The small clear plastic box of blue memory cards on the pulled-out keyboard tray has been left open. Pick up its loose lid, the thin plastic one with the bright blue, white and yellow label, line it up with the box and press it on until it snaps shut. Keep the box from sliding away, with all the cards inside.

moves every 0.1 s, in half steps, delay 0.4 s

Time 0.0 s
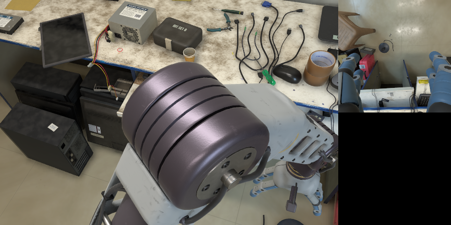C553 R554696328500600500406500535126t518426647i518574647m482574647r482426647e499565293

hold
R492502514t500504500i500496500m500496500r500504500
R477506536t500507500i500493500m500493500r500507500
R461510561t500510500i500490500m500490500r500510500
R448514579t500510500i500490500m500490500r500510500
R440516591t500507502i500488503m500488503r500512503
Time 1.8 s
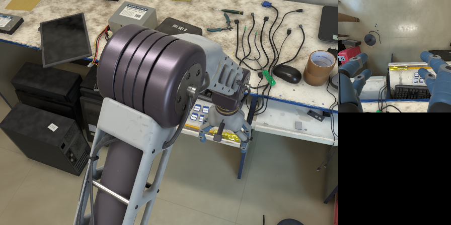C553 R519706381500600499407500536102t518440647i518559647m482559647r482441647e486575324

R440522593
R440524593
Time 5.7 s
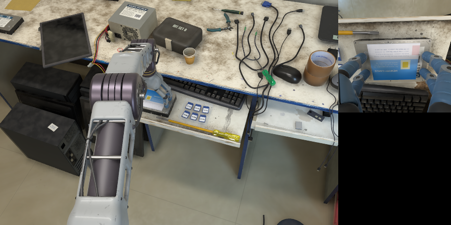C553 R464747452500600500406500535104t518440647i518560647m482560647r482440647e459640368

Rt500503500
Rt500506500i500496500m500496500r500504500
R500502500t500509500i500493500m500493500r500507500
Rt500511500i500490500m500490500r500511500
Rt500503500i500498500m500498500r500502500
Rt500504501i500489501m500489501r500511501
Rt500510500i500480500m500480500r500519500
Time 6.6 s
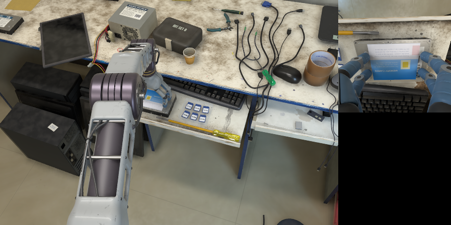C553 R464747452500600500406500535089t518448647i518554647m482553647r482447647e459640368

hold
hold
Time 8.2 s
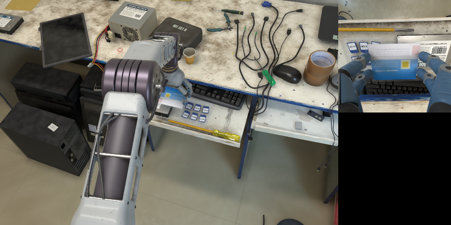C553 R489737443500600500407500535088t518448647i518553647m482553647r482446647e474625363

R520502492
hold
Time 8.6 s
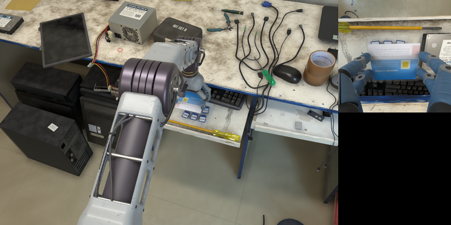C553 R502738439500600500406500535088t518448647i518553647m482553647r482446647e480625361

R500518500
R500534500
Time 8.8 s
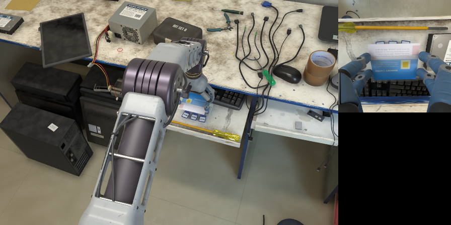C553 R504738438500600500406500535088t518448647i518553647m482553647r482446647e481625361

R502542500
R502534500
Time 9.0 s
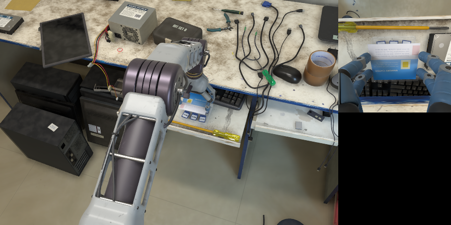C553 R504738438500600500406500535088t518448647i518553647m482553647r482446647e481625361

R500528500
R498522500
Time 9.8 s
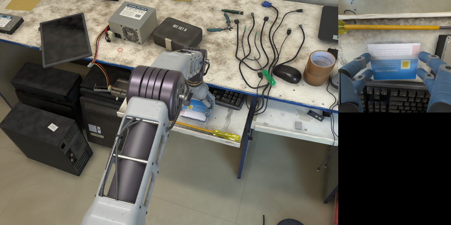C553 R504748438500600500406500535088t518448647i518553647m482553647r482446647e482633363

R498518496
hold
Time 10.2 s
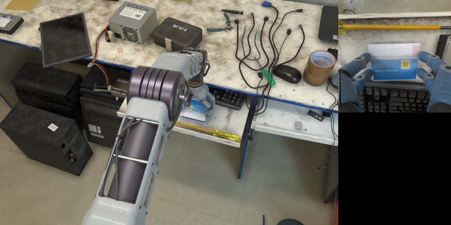C553 R504749438500600501407500535088t518448647i518553647m482553647r482446647e482633363

R500502496i500474499m500474499r500527499
R500500496t500511500i500481500m500481500r500520500
Rt500502500i500494500m500494500r500507500
Rt500495500i500503500m500503500r500498500
Rt500494500i500505500m500505500r500497500
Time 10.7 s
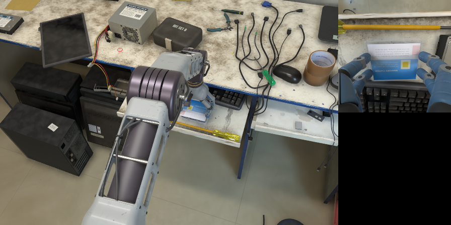C553 R504749438500600500407500535088t518448647i518553647m482553647r482446647e482633363

Rt500494500r500496500
Ri500505499m500505499
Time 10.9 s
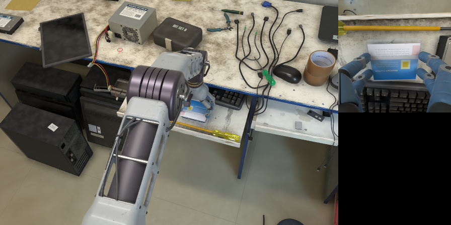C553 R504749438500600500407500535088t518448647i518553647m482553647r482446647e482632363

Rt500499500
R500498500
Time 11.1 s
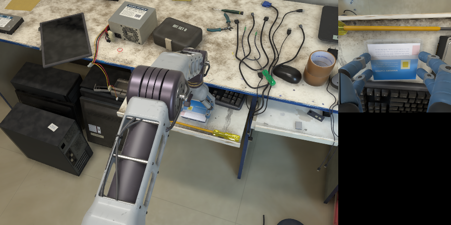C553 R504749437500600500407500535093t518445647i518554647m482554647r482446647e482632363

R500480500t500497500i500502500m500502500r500496500
R500456498
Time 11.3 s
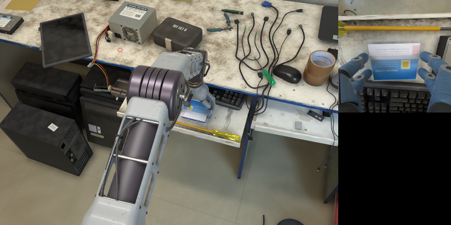C553 R504749437500600500407500535098t518443647i518557647m482557647r482443647e482632363

R498422492r500498499
R494404482
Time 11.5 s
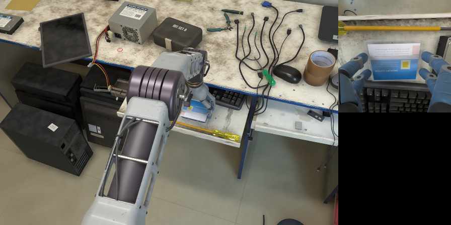C553 R504749437500600500406500535100t518442647i518559646m482559646r482443647e482632363

R489394470
R485406462
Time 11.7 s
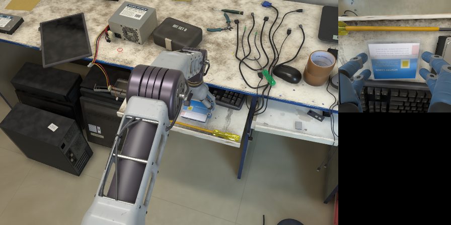C553 R504745437500600500406500535103t518440647i518560646m482560646r482440647e481629362

R489438472
R496476488
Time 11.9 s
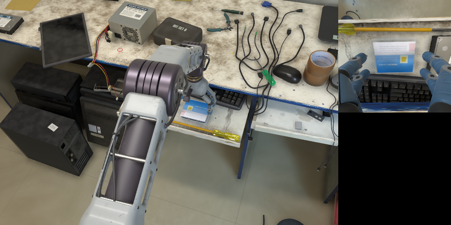C553 R504735436500600500407500535104t518440647i518560646m482560646r482440646e481621360

R500500498r500500501
hold
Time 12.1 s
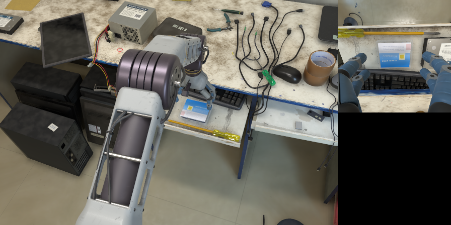C553 R502726432500600501406500535105t518440647i518560646m482560647r482440646e479611356

hold
Rt500501500
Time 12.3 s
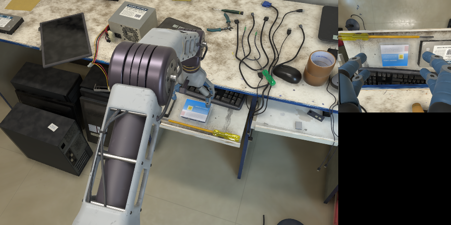C553 R501722431500600500406500535105t518439647i518560646m482560647r482440646e479608355

hold
hold
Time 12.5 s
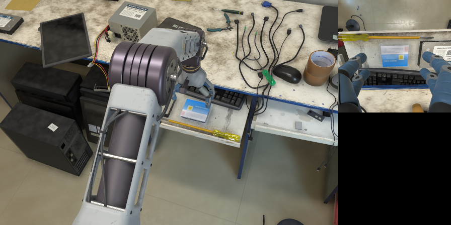C553 R502722430500600500406500535105t518439647i518560646m482560647r482440647e479608355

hold
hold
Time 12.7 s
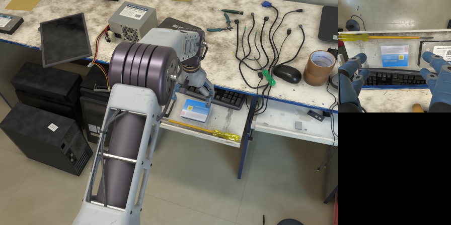C553 R502722430500600500406500535105t518440647i518560646m482560647r482440647e479608355

hold
hold
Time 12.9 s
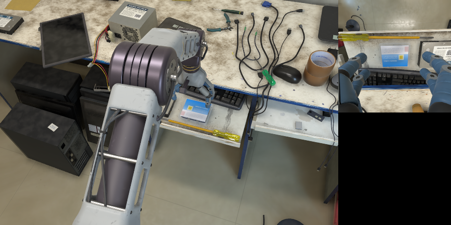C553 R502722430500600500406500535104t518440647i518560646m482560647r482440647e479608355

hold
hold
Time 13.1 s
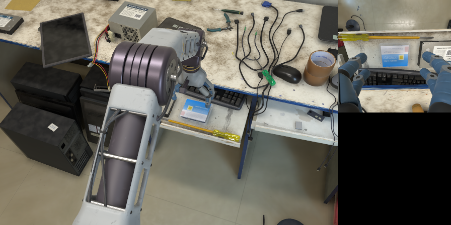C553 R502722431500600500406500535104t518440647i518560646m482560647r482440647e479608355

done
